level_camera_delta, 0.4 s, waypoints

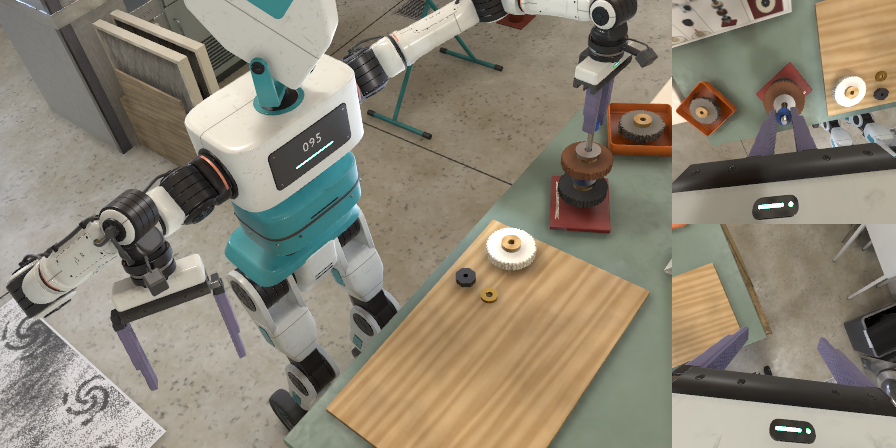R -345 826 520, 11 94 -32, -95 0 -32, 128. L 398 914 1071, 0 100 0, -73 0 -69, 25. Camera 1166, -11 72 68, 99 15 0

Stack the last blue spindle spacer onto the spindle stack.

R500500500 L500527500500500500494
